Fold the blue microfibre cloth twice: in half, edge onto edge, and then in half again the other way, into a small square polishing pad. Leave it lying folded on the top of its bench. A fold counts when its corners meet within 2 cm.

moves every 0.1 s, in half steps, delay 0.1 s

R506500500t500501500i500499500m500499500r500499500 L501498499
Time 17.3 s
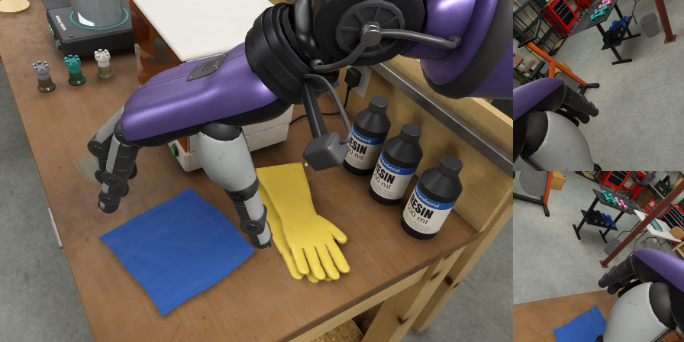C544 R485616342500600499404500527168t526481716i537682718m507683719r478684713l451681680e643548330 L395640187500600500597500474168t526519716i537318718m507317719r478316713l451319680e423592059

R499500508500502500500t500509501i500491501m500491500r500491500l500493504
R493506519500506500500t500513501i500486501m500488500r500488500l500491505
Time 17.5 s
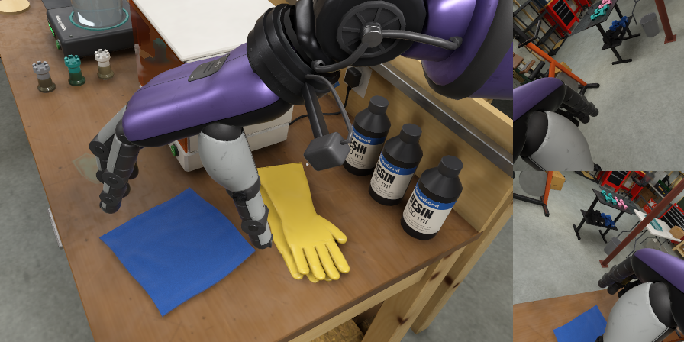C544 R485616343500600499404500527168t526485717i537678719m507680719r478681713l451679681e643549330 L395640187500600500597500474168t526519716i537318718m507317719r478316713l451319680e423592059

R487512533501512501500t500515501i500487500m500488500r500488500l501491505
R483518544501514501500t500513500i500489500m500488500r500488500l501491504
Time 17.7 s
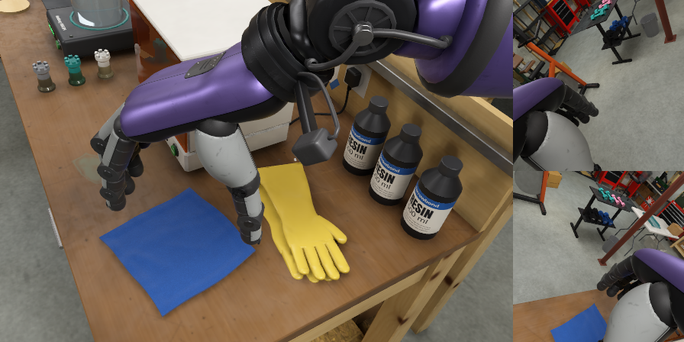C544 R484617346500600499405500530152t527493717i537670720m507673719r478673713l451673684e642549330 L395640187500600500597500474168t526519716i537318718m507317719r478316713l451319680e423592059

R481520548501516501500t500513500i500488500m500488500r500488500l501492504 L504498499
R480526553503518503500t500512500i500488500m500488500r500488500l500494503
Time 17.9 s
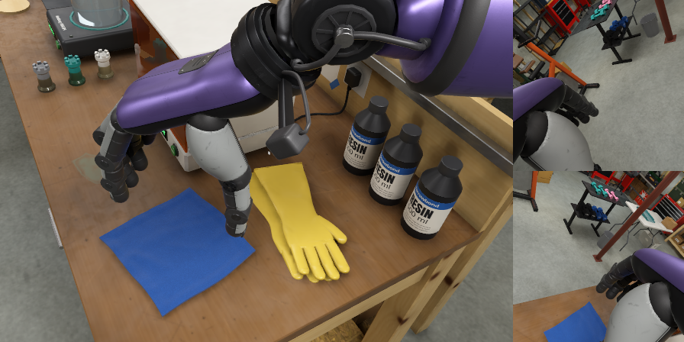C544 R481619351500600499406500535136t527502718i537663719m507665719r478666713l452668687e639550332 L395640187500600500597500474168t526519716i537318718m507317719r478316713l451319680e423592059

R478528551504518504500t500513500i500488500m500488500r500488500l500493503
R481532548505518503500t500512500i500488500m500488500r500488500l500490503
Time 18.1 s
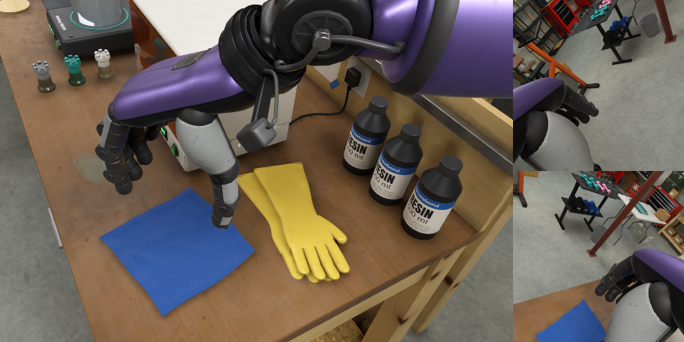C544 R479622356500600499409500542120t526509718i537654719m507657719r478658713l452663688e636551334 L395640187500600500597500474168t526519716i537318718m507317719r478316713l451319680e423592058

R483532547505516503500t500510500i500488500m500488500r500488500l500491502
R483534544504516504500t500510500i500488500m500488500r500488500l500488501
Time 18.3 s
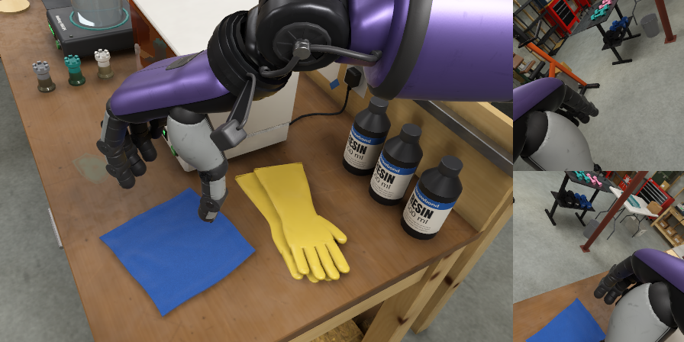C544 R476625362500600500412501548104t526517718i537646719m507649719r478650713l452656691e633553335 L395640187500600500597500474168t526519716i537318718m507317719r478316713l451319680e423592058

R485536543504514504500t500509500i500488500m500488500r500488500l500488500
R486538539505514503500t500509500i500488500m500488500r500488500l500489500e449562529
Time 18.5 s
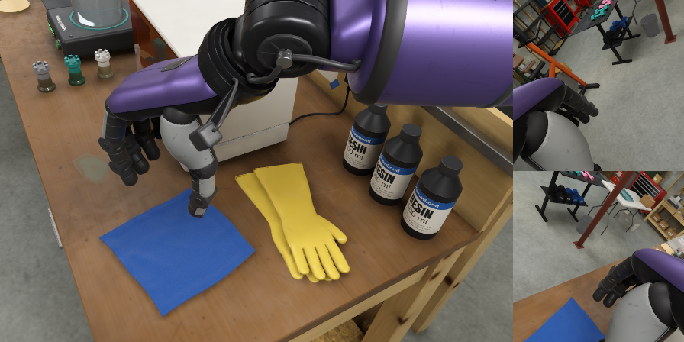C544 R474629367500600499415500553090t526523718i537638719m507642719r478642713l452648691e630556337 L395640187500600500597500474168t526519716i537318718m507317719r478316713l451319680e423592058

R489540536505514503500t500509500i500488500m500488500r500488500l500489500e452560527
R489540533503514503500t500509500i500488500m500488500r500488500l500489500e453562525
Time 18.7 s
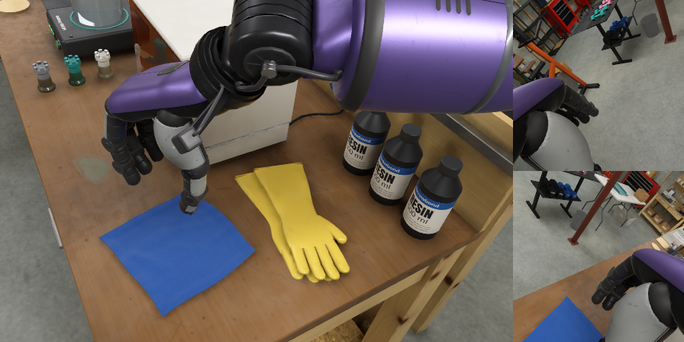C544 R472633371500600500418500558077t526529718i537630719m507634719r478634713l452641691e626559339 L395640187500600500597500474168t526519716i537318718m507317719r478316713l451319680e423592058

R494538529503512503500t500509500i500488500m500488500r500488500l500489500e455550521
R498536528504510504500t500509500i500495500m500488500r500488500l500489500e459526514
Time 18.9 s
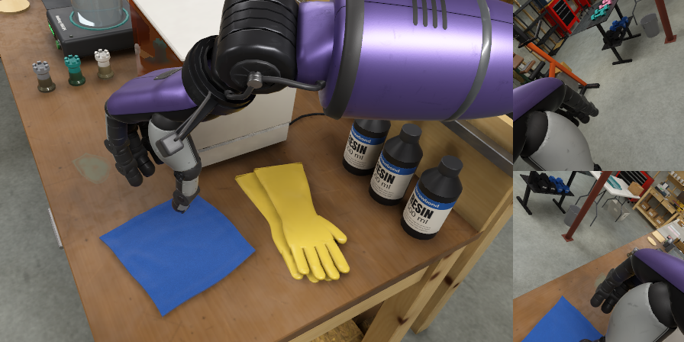C544 R470637375500600500421500562063t526535718i537623720m507626719r478626713l452633691e623563341 L395640187500600500597500474168t526519716i537318718m507317719r478316713l451319680e423592058

R500532524504510504500t500510500i500495500m500495500r500495500l500489500e464496508
R498532525504510504500t500510500i500497500m500496500r500496500l500495500e459478505
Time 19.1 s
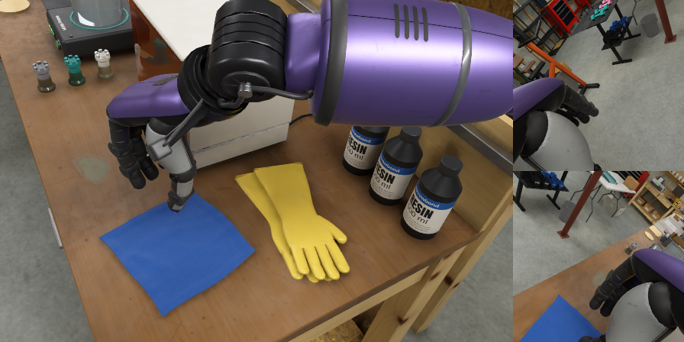C544 R469642378500600500424500565052t526540718i537618720m507618719r478618713l452626691e621565341 L395640187500600500597500474168t526519716i537318718m507317719r478316713l451319680e423592058

R496542525504510504500t500503499i500494499m500498499l500496500e454482506
R497554527504512504500t499500500i500499500m500498500e451496508
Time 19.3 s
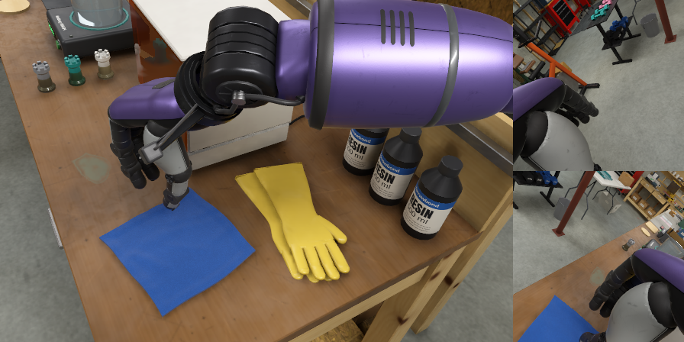C544 R467647382500600501427500568042t527547717i537615719m507616719r478617713l452622691e618562342 L395640187500600500597500474168t526519716i537318718m507317719r478316713l451319680e423592059

R497556527504512504500t500503500i500498500m500499500l500498500e454500508
R499550523504510504500t501512498i500495499m500498499e458500507
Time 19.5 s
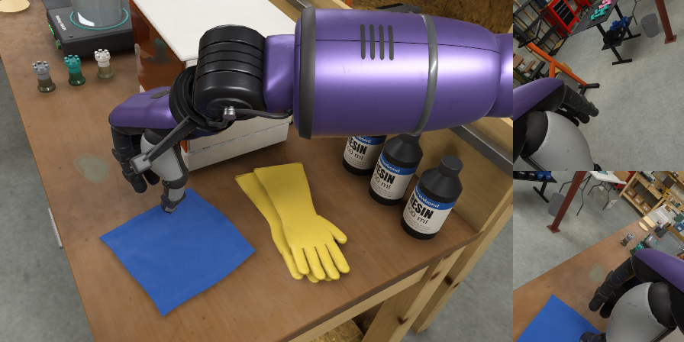C544 R466653385500600501430500572042t526546718i537614719m507616719r478616713l452620691e615564343 L395640187500600500597500474168t526519716i537318718m507317719r478316713l451319680e423592058

R498542515502506506500t500501500i500501500m499500500e457494506
R501534510502506506500t499498500m500500501e463488503
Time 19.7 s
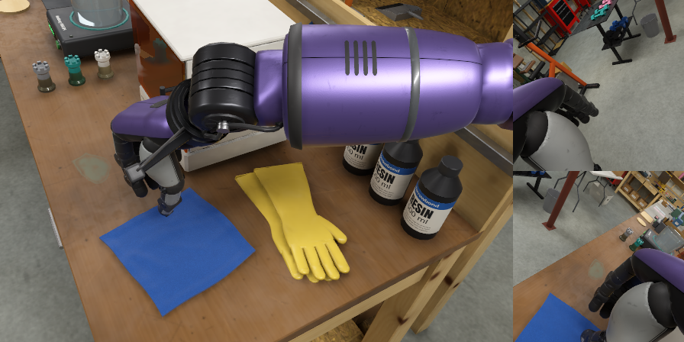C544 R465657386500600501432499573033t527553716i537611719m507615718r478616713l452620691e613564343 L395640187500600500597500474168t526519716i537318718m507317719r478316713l451319680e423592058

R502524509504504504500t499495501m500501501e462480502
R504510502
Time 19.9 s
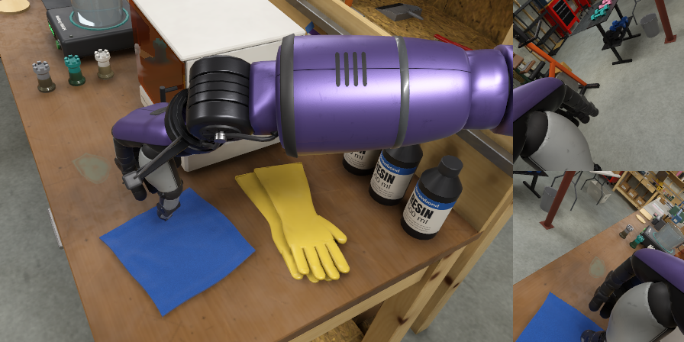C544 R464662388499600501433499574040t526549717i537615719m507615720r478616713l452620691e612566344 L395640187500600500597500474168t526519716i537318718m507317719r478316713l451319680e423592058

R507500499
hold
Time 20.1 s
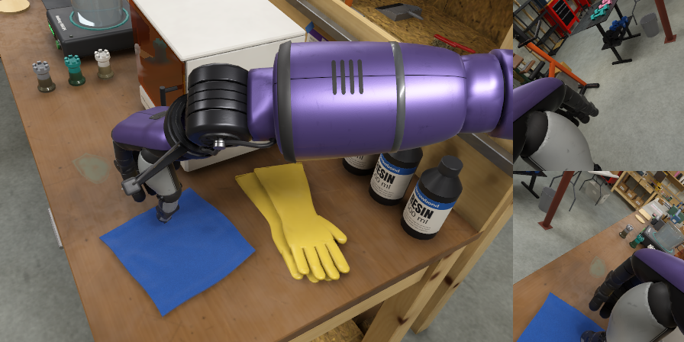C544 R464663388499600502433498574040t526549717i537615719m507615719r478616713l452620691e611566344 L395640187500600500597500474168t526519716i537318718m507317719r478316713l451319680e423592059

hold
R511496504
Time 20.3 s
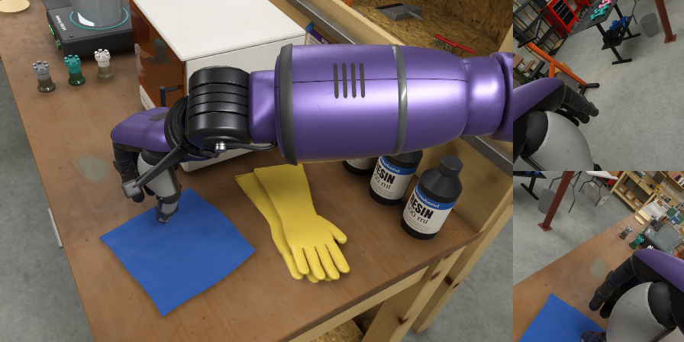C544 R464662387498600502433497574040t526549717i537615719m507616719r478616713l452620691e612567344 L395640187500600500597500474168t526519716i537318718m507317719r478316713l451319680e423592059

hold
R513500502
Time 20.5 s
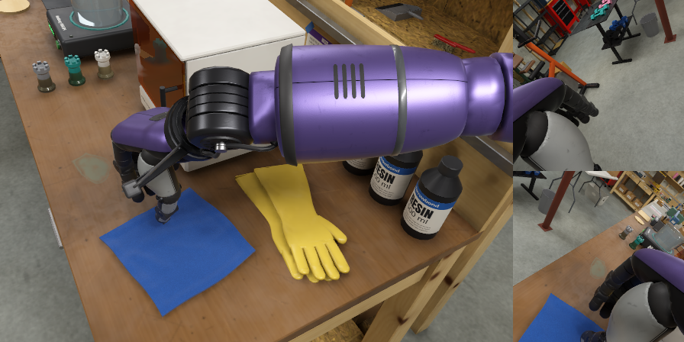C544 R464663388498600502433497574040t526549717i537615719m507616719r478616713l452620691e612567344 L395640187500600500597500474168t526519716i537318718m507317719r478316713l451319680e423592059

R514512504
R515524505
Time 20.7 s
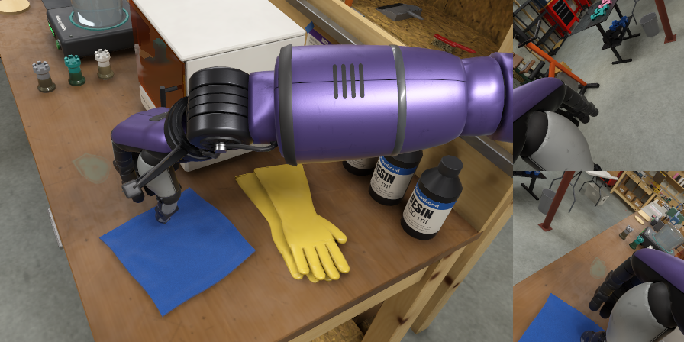C544 R464664388498600502433497574040t526549717i537615719m507616719r478616713l452620691e612567344 L395640187500600500597500474168t526519716i537318718m507317719r478316713l451319680e423592059

R515532505
R514532504
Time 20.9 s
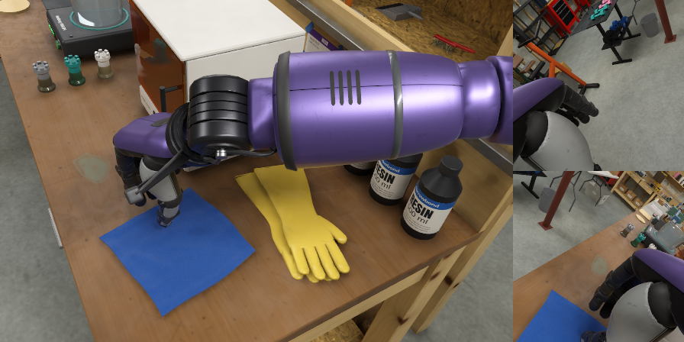C544 R464668388499600502433497574040t526549717i537615719m507616719r478616713l452620691e611568344 L395640187500600500597500474168t526519716i537318718m507317719r478316713l451319680e423592059

R514526504
R513516502
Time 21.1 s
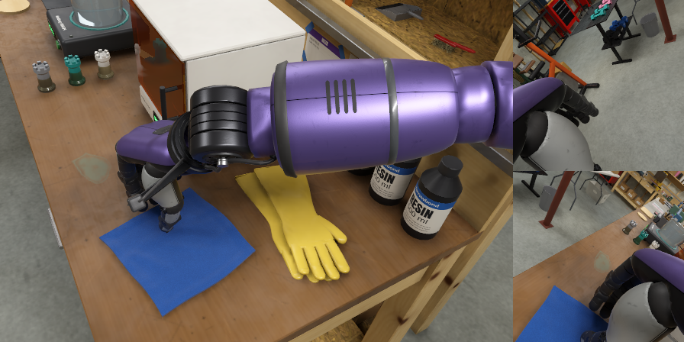C544 R464671388499600502433498574040t526549717i537615719m507616719r478616713l452620691e611568344 L395640187500600500597500474168t526519716i537318718m507317719r478316713l451319680e423592059

R513508502
R513504502
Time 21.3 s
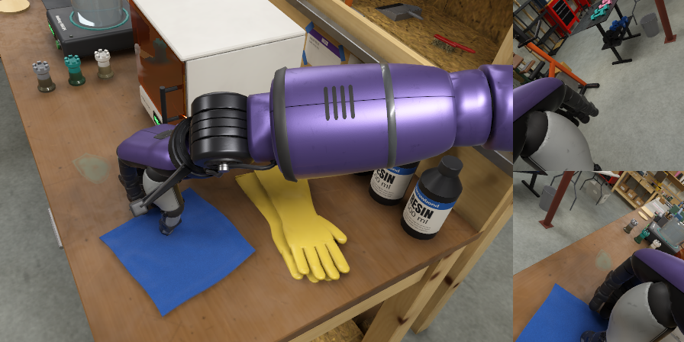C544 R464672388498600502433497574040t526549717i537615719m507615719r478616713l452620691e611569344 L395640187500600500597500474168t526519716i537318718m507317719r478316713l451319680e423592059

hold
hold
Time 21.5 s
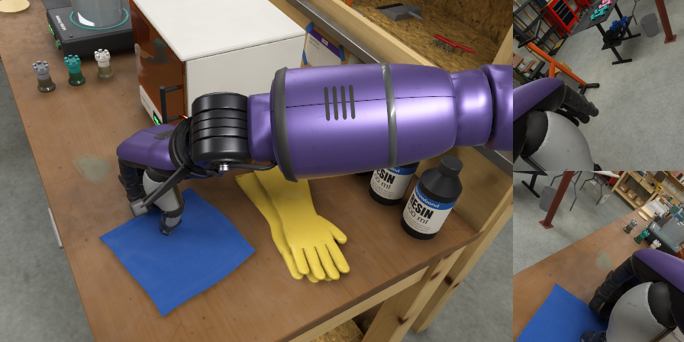C544 R464672388498600502433497574040t526549717i537615719m507615719r478616713l452620691e611569344 L395640187500600500597500474168t526519716i537318718m507317719r478316713l451319680e423592059

R514504501t500504501i500495500m500495500r500495500l500495500
R516502500
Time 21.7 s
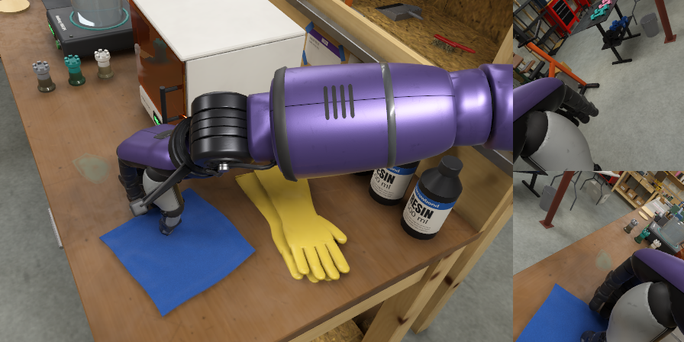C544 R465672388498600502433498574039t526549717i537614719m507615719r478615713l452619691e611569344 L395640187500600500597500474168t526519716i537318718m507317719r478316713l451319680e423592059

R517502498t500504500i500495500m500495500r500495500l500494500
R517504501t501506500i500495500m500495500r500495500l500494500
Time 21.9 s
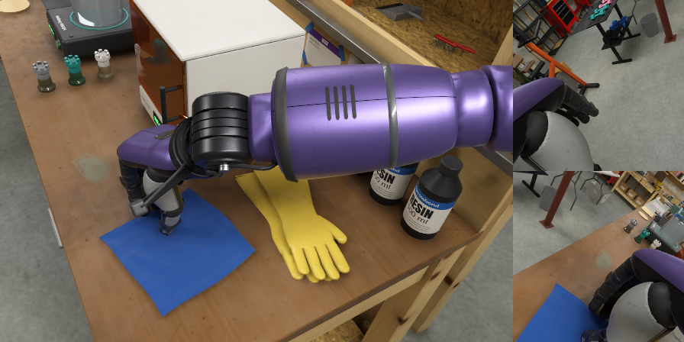C544 R465672388498600502433497574033t526551718i537611719m507611719r478611713l452616691e611569344 L395640187500600500597500474168t526519716i537318718m507317719r478316713l451319680e423592059

R518504500i500495500m500495500r500495500l500494500
R518502500t501505500i500495500m500494500r500495500l500494500
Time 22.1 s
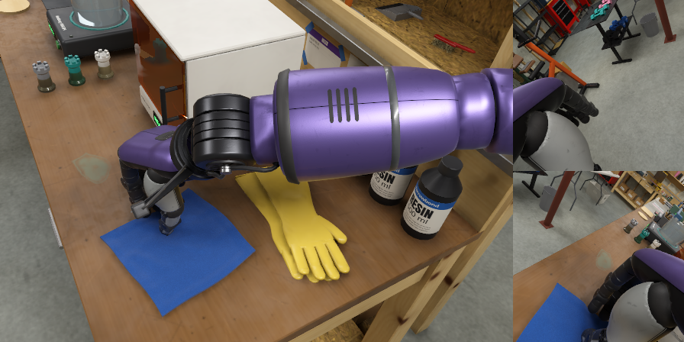C544 R465672387498600502433497574028t526554718i537608719m507608720r478609713l451612691e612570344 L395640187500600500597500474168t526519716i537318718m507317719r478316713l451319680e423592059

R518504500t500506500i500495500m500494500r500495500l500494500
Rt500506500i500495500m500494500r500495500l500494500
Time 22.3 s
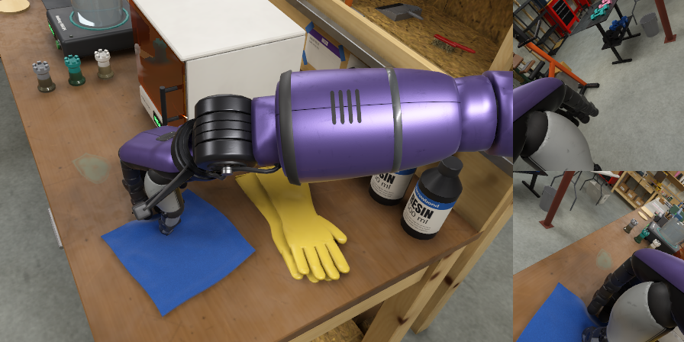C544 R466672387498600502433497574022t526556718i537605719m507605720r478605713l451608691e612571344 L395640187500600500597500474168t526519716i537318718m507317719r478316713l451319680e423592059

R518502500t501501500i500495500m500494500r500495500l500494500e466456498
R520504501i500495500m500494500r500495500l501494500
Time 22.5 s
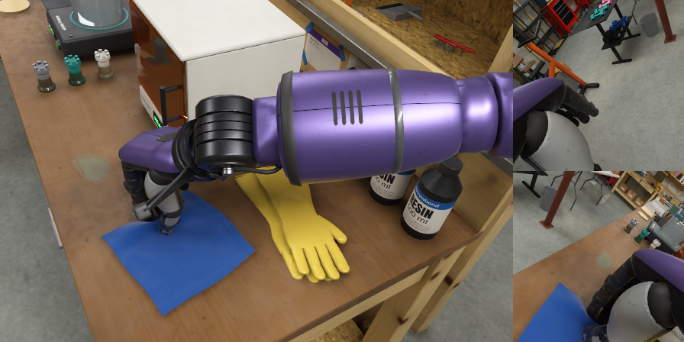C544 R466672387498600502433497574016t525559718i537602720m507601720r478602713l451604691e613572344 L395640187500600500597500474168t526519716i537318718m507317719r478316713l451319680e423592059

R520504501i500494500m500494500r500495500l501494500
R520502498i500494500m500494500r500495500l500494500
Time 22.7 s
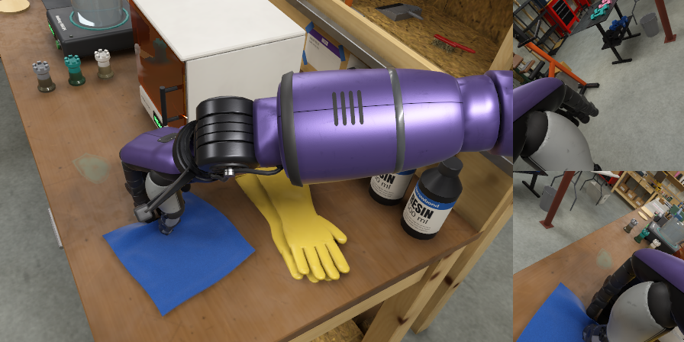C544 R466672386498600502433497574010t526560718i537597720m507596720r478598713l452599691e613571344 L395640187500600500597500474168t526519716i537318718m507317719r478316713l451319680e423592059

R520502498i500494500m500494500r500495500l500494500e469456498
R520502498i500494500m500494500r500495500l500495500e465458499
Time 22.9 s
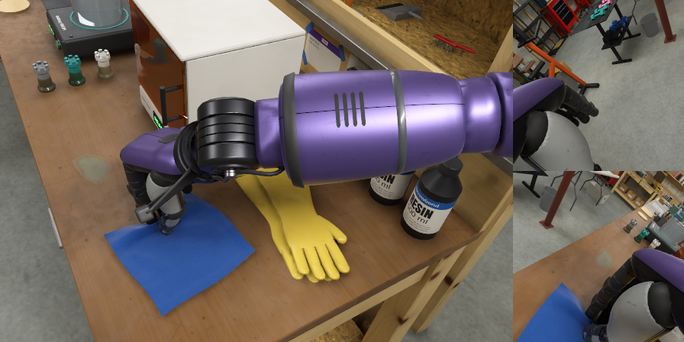C544 R466672386498600502433497574006t526561717i537594720m507592720r478595713l452595691e614570344 L395640187500600500597500474168t526519716i537318718m507317719r478316713l451319680e423592059

R519502497i500494500m500495500r500495500e467464499
R519502497t500507499i500496499m500498499r500495500
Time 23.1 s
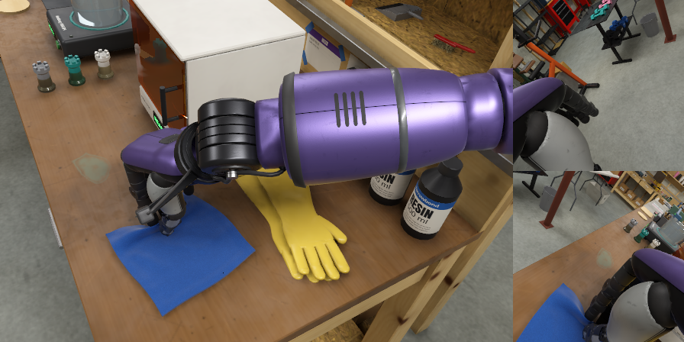C544 R467672386498600502433497574003t526560717i537591720m507589720r478592713l452593691e613569344 L395640187500600500597500474168t526519716i537318718m507317719r478316713l451319680e423592059

R520502498t501518495i499491496m500496497
R518500500t503528491i499486493m501493496
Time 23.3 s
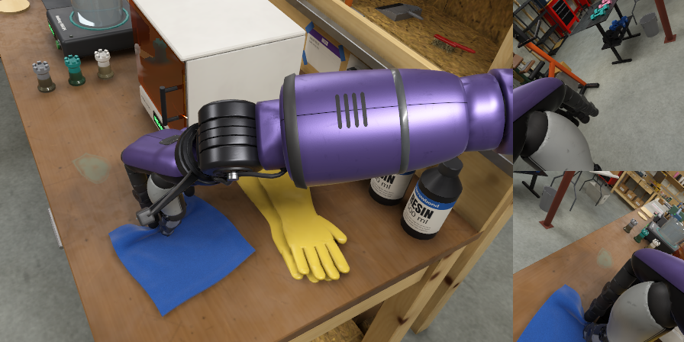C544 R467672385498600503433497574000t526562717i536588720m507588719r478589713l452592691e614569344 L395640187500600500597500474168t526519716i537318718m507317719r478316713l451319680e423592059

R517496498t503531490i499486494m501492497
R519488497
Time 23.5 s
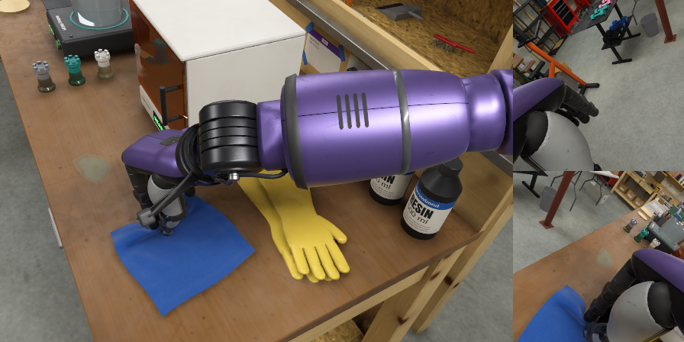C544 R467672385498600502433497574000t527565717i537590720m507586718r478588713l452592691e614569344 L395640187500600500597500474168t526519716i537318718m507317719r478316713l451319680e423592059

R522482491500498500500
R525478483500496500500i498481493
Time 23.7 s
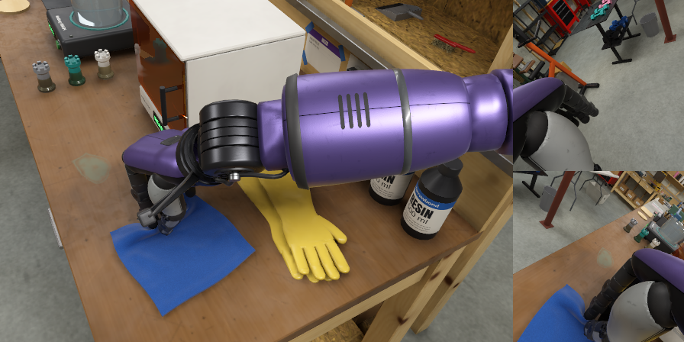C544 R468671384498600502433497574000t527567717i537591720m507587719r478588713l452592691e615569343 L395640187500600500597500474168t526519716i537318718m507317719r478316713l451319680e423592059

R525480480501494499500
R527484482501494499500t502527490e492488499
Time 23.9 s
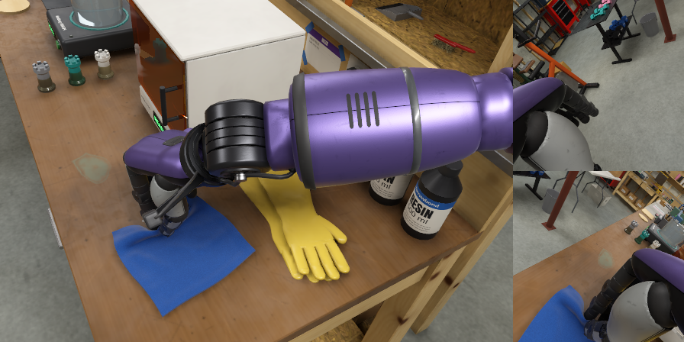C544 R469670382497600502432496573000t527566717i538591721m507587719r478588713l452592691e616568343 L395640187500600500597500474168t526519716i537318718m507317719r478316713l451319680e423592059

R527490482e494490500
R531492478499494499500e492490499
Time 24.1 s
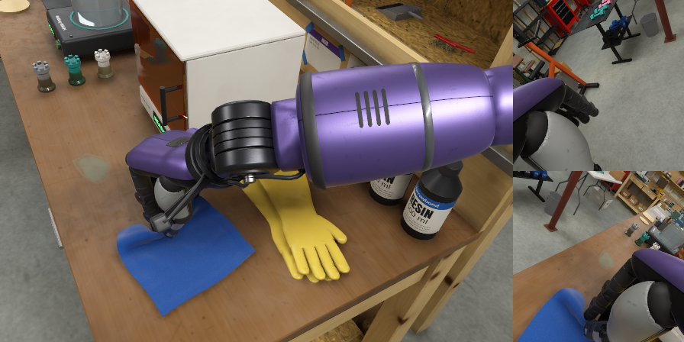C544 R471669381497600503430495572000t527566717i538591721m507587719r478588713l452592691e619561341 L395640187500600500597500474168t526519716i537318718m507317719r478316713l451319680e423592059

R535494467499492499500
R536496463500492497500
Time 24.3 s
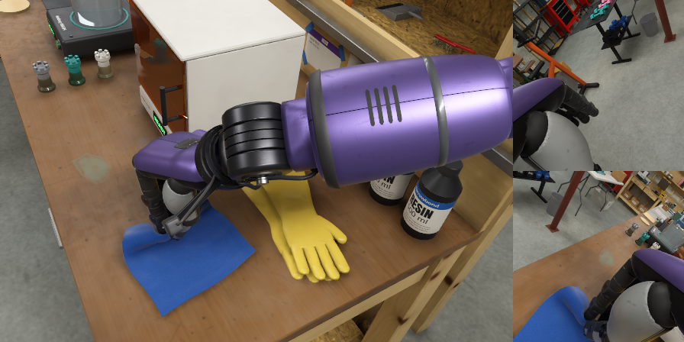C544 R474669379496600503429496570000t527566717i538591721m507587719r478588713l452592691e620557340 L395640187500600500597500474168t526519716i537318718m507317719r478316713l451319680e423592059

R536498463500492497500
R530500468497492497500
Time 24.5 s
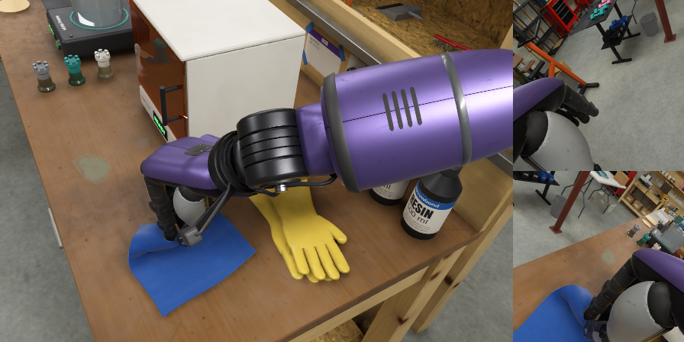C544 R478668375496600503427495568000t527566717i538591721m507587719r478588713l452592691e622551338 L395640187500600500597500474168t526519716i537318718m507317719r478316713l451319680e423592059

R523500474497494497500
R514498485
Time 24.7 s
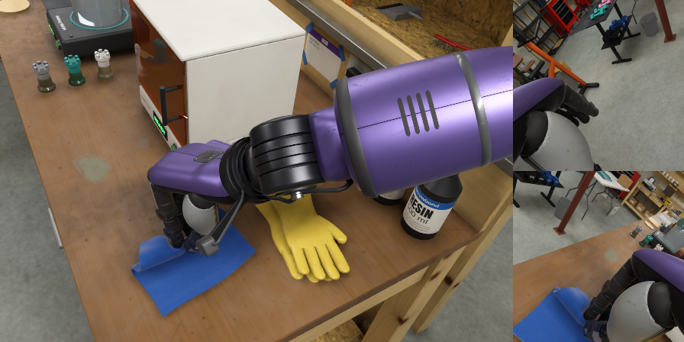C544 R481669372496600503425495566000t527566717i538591721m507587719r478588713l452592691e624546336 L395640187500600500597500474168t526519716i537318718m507317719r478316713l451319680e423592059

hold
hold
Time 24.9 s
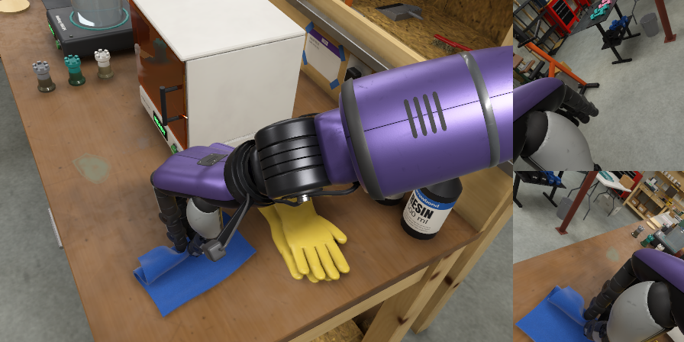C544 R482669371496600503425496566000t527566717i538591721m507587719r478588713l452592691e625544335 L395640187500600500597500474168t526519716i537318718m507317719r478316713l451319680e423592059

hold
hold
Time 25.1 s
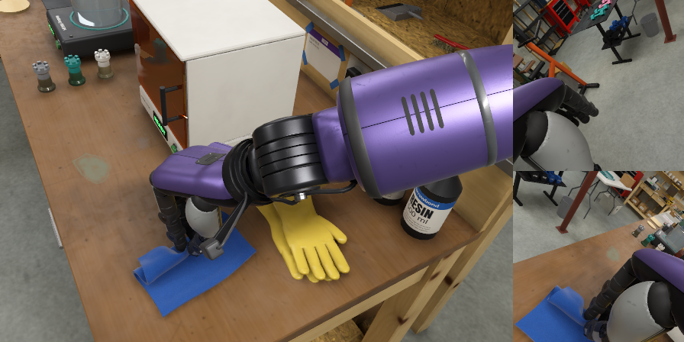C544 R482669371497600502425496566000t527566717i538591721m507587719r478588713l452592691e625545335 L395640187500600500597500474168t526519716i537318718m507317719r478316713l451319680e423592059

hold
hold
R503496497
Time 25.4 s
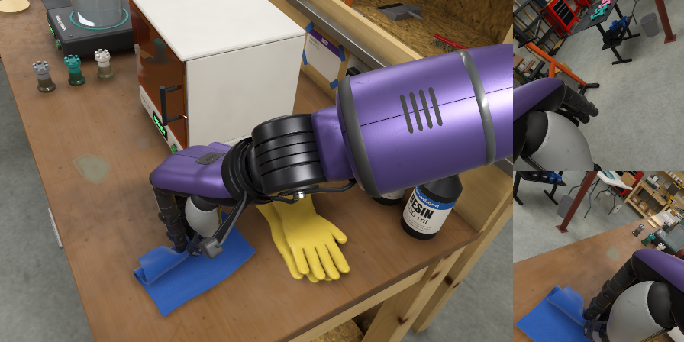C544 R482669371498600502425497566000t527566717i538591721m507587719r478588713l452592691e625545335 L395640187500600500597500474168t526519716i537318718m507317719r478316713l451319680e423592059

hold
R503496497
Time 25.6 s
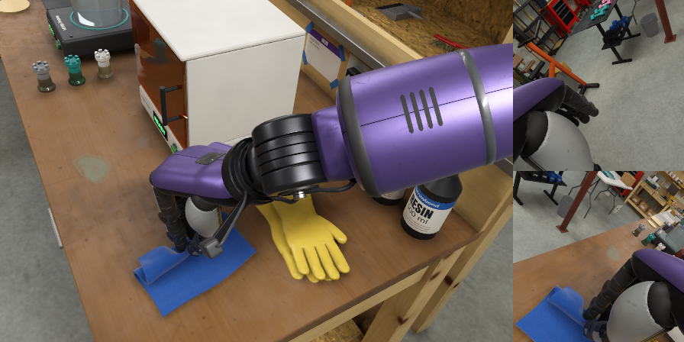C544 R482668371497600502425497566000t527566717i538591721m507587719r478588713l452592691e625544335 L395640187500600500597500474168t526519716i537318718m507317719r478316713l451319680e423592059

hold
hold
hold
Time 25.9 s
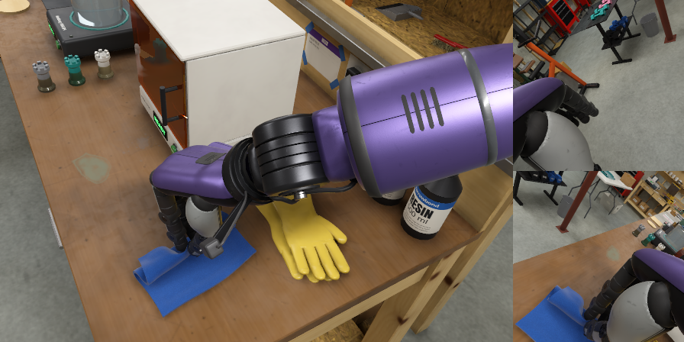C544 R482668371497600502425497566000t527566717i538591721m507587719r478588713l452592691e625544335 L395640187500600500597500474168t526519716i537318718m507317719r478316713l451319680e423592059

R509498492
R514498485
R515498484
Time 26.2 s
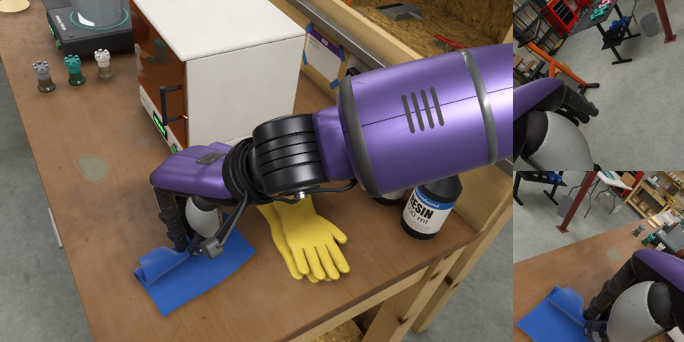C544 R483668370497600502425497566000t527566717i538591721m507587719r478588713l452592691e626543334 L395640187500600500597500474168t526519716i537318718m507317719r478316713l451319680e423592059

R511498488
R507500493
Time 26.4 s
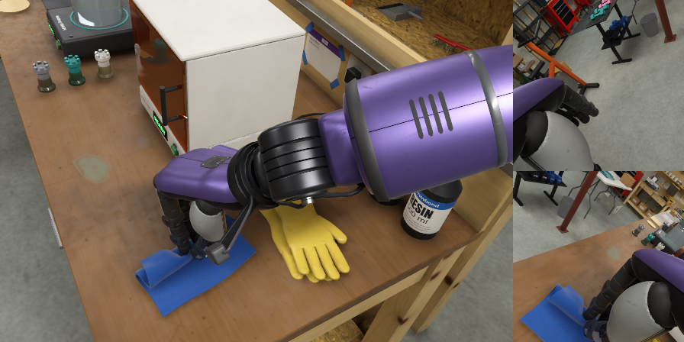C544 R484668369497600502425496566000t527566717i538591721m507587719r478588713l452592691e626543334 L395640187500600500597500474168t526519716i537318718m507317719r478316713l451319680e423592059

hold
hold
